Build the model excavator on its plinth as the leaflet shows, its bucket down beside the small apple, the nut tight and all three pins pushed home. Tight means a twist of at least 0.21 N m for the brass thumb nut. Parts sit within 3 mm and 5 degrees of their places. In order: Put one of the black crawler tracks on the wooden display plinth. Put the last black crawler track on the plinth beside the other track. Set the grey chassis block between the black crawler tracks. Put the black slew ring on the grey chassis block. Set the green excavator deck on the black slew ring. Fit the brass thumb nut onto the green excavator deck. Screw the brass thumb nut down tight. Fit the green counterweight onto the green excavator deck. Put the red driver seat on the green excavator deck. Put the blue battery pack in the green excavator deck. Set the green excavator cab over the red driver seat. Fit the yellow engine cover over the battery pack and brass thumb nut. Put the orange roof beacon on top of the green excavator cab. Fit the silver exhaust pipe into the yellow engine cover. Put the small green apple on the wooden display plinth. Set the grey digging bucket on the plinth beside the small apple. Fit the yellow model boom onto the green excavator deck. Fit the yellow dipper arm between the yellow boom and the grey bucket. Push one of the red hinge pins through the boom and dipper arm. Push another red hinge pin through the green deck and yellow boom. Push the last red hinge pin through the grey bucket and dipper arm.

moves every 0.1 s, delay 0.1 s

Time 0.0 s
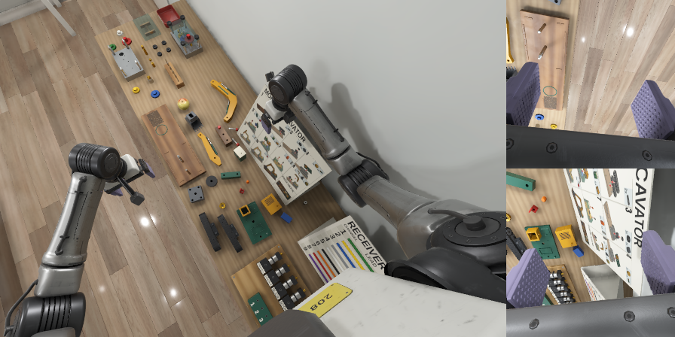C572 R521664343500600500584500554094e573646286 L411665292500600500416500446094e403624211 E468572

hold
R500501499
R500503497
R501506493
R502511488500499500500
R503515483499498501500e505509482
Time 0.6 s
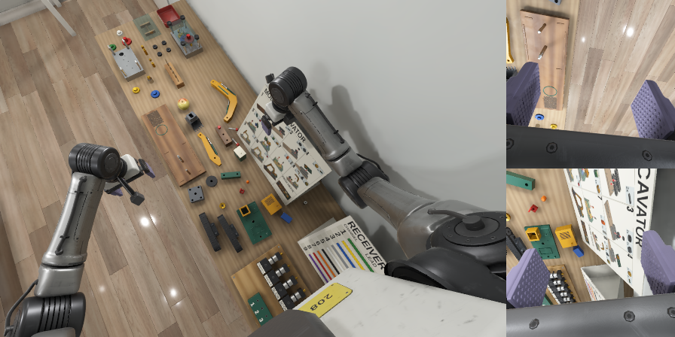C572 R522666341500600500584500554094e575647283 L411665292500600500416500446094e403624211 E468572

R504519478e506511476
R506521473500499501500e509511471
R508523468500498500500e511511466
R509525464499498501500e512511462
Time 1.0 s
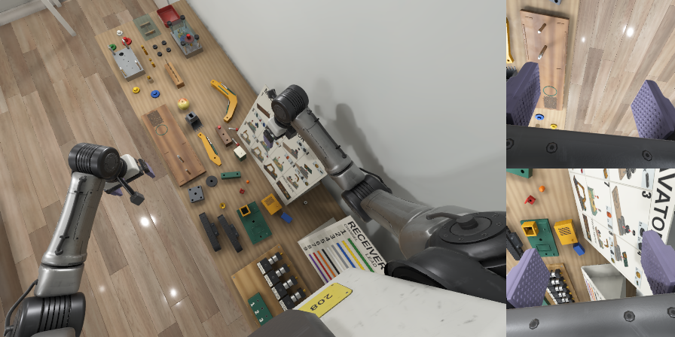C572 R524674330499600499583502556094e578652271 L411665292500600500416500446094e403624211 E468572

R510525460499498501500e514509458
R513524456499499501500e516507454
R515522453499499501500e517505451
R517520451499499501500e518502448
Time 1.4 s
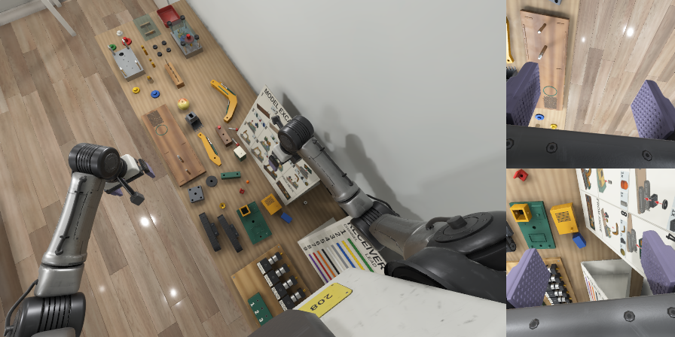C572 R529685312497600498581504558094e585655251 L411666292500600500416500446094e403625211 E468572

R518517450e518498446
R520513449499500501500e519493445
R521509450e519489445
R522506451e519485446
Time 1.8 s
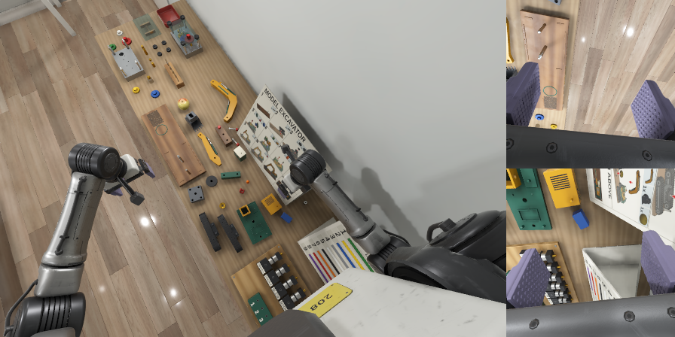C572 R537692290496600497581506558094e593653227 L411665292500600500416500446094e403624211 E468572

R523503452500501499500e518482447
R524499454e516478449
R523495458500501499500e515475452
R522493462e513473456
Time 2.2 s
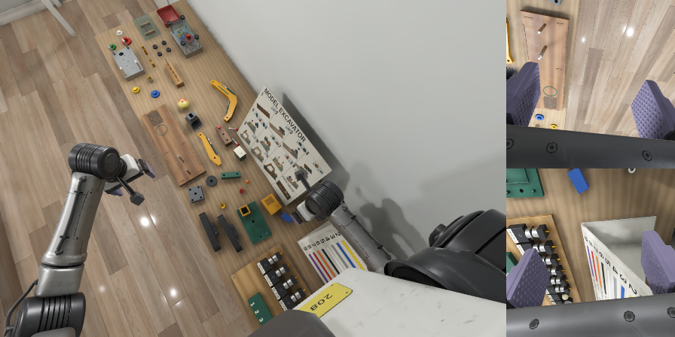C572 R547692270496600497582505558094e601643205 L411665292500600500416500446094e403624211 E468572

R521491465501501499500e511473460
R520490469501502498500e510473464
R519489473e508474469
R516489477500501498500e507475474
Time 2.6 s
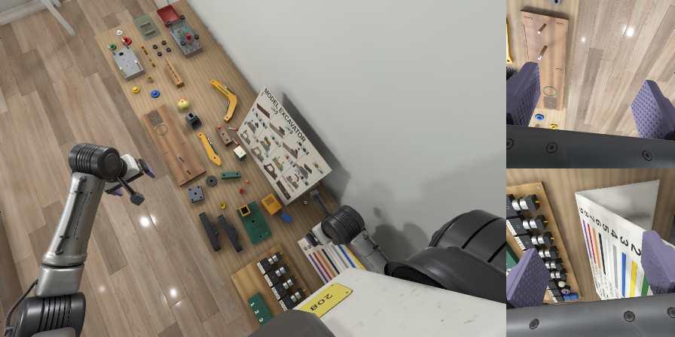C572 R557688255498600498583503556094e606631189 L411665292500600500416500446094e403624211 E468572

R514490481500501497500e505479478
R511491485e504482482
R509493488501500499500e503484486
R507495492501500499500
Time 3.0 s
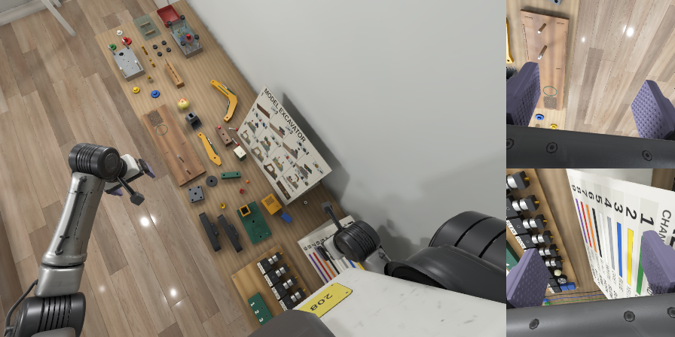C572 R562684247501600498583500555094e607623181 L411665292500600500416500446094e403624211 E468572

R504497495
hold
hold
hold
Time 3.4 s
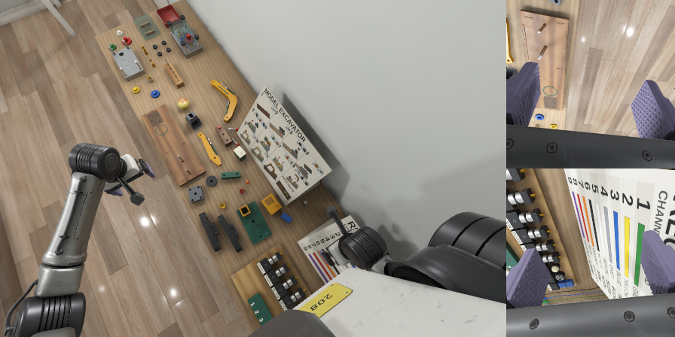C572 R564683245502600499583499555094e608621179 L411665292500600500416500446094e403624211 E468572

L504500491500500500460
L509500480500500500460
L515501465500500500460
L520500454500500500460
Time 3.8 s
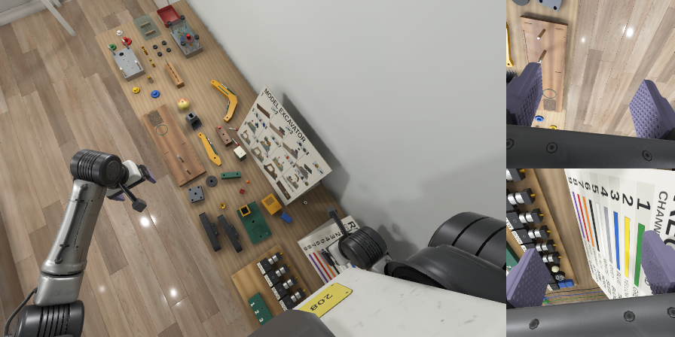C572 R564683246502600499583499555094e608621179 L415665284500600500416500446081e401627203 E468572

L523500448500500500464
L522501449
L517501460
L511500474
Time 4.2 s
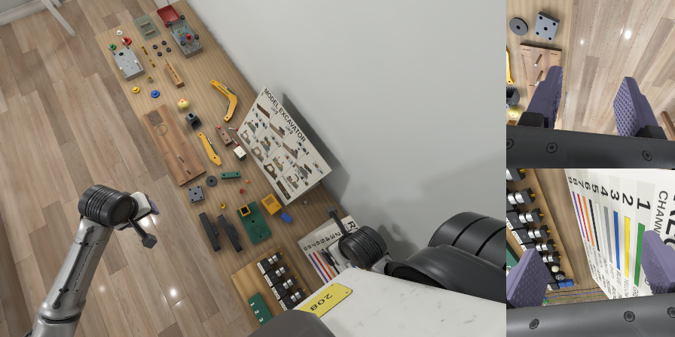C572 R564683245502600499583499555094e608621179 L423665263499600501416500446045e399629185 E468572

L505500488
L502500497
hold
hold
hold
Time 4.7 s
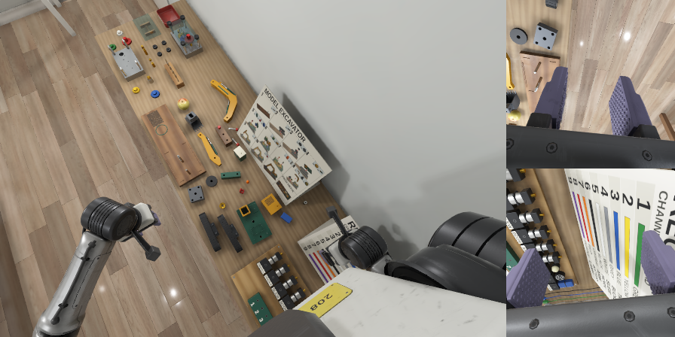C572 R564683245502600499583499555094e608621179 L425665260500600500416500446045e399629183 E468572

B500500495
B501500487
L500500500 B501500478
B501500470
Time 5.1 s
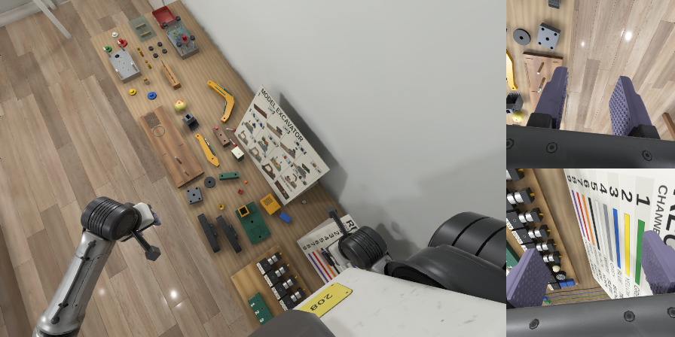C572 R565683245502600499584499554094e608621178 L426665262500600500415500448045e399629185 E468572

B501500461
B502500453
B503500445
B503501439
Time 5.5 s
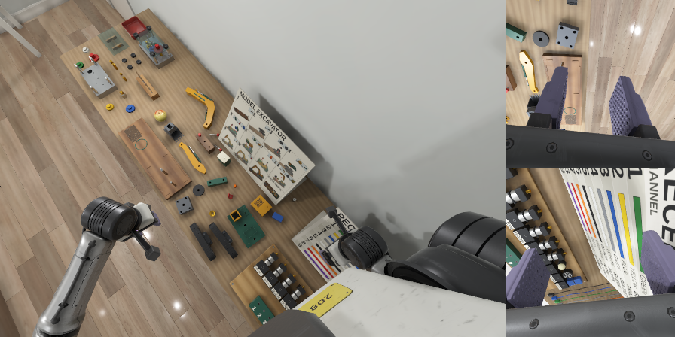C572 R565682242502600499586499550094e605620174 L427664264500600500413500451045e397628189 E468572

B503501433
B503500429
B504501425
B504502422
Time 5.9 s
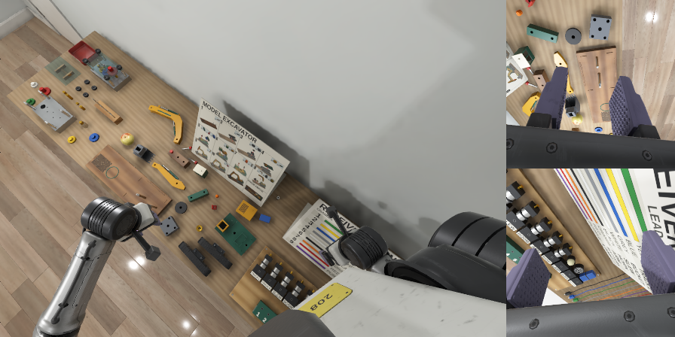C571 R567688249502600499587499550094e607626180 L429671272500600500413500452045e399635196 E468572

B504501419
B503501418
B503502419
B503502420
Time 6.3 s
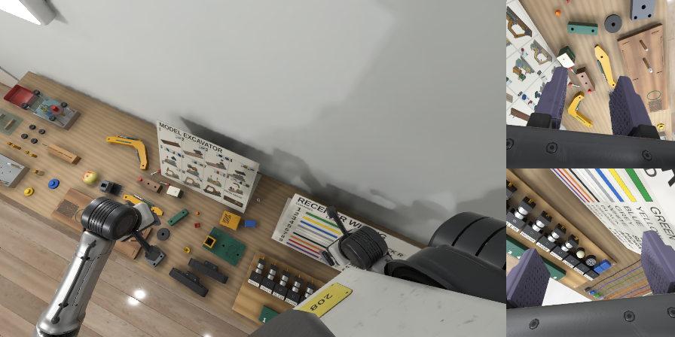C572 R568686245502600499587499549094e608624176 L430669269500600500412500452045e400633194 E468572

B503502423
B503502426
B502503430
B502503435
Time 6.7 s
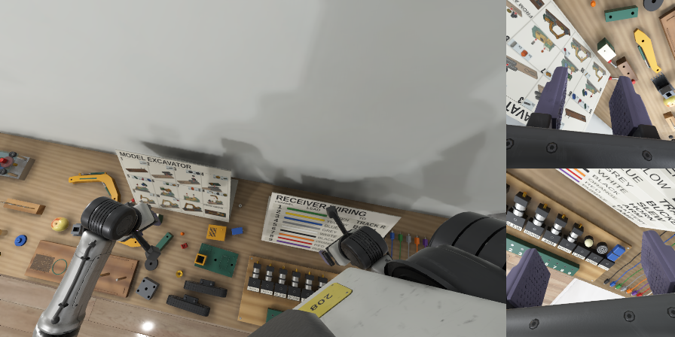C572 R567683245501600499586499550094e608622176 L430666267500600500413500451045e400630192 E468572

B502502441
B501501448
B501501456
B501501464
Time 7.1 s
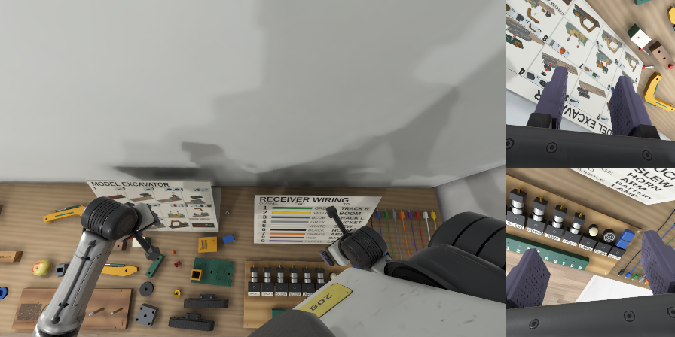C572 R570683244502600499585499552094e612622176 L432666263500600500414500449045e403630187 E468572

B501501472
B500501480
B500501490
hold
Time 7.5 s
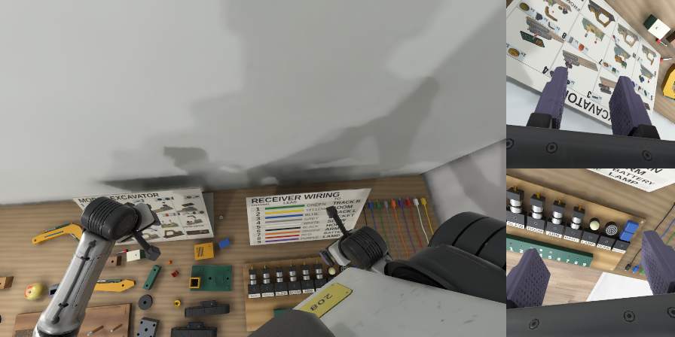C571 R565685249502600499584499554094e608624182 L426668265500600500415500447045e400632188 E468572

hold
hold
hold
hold
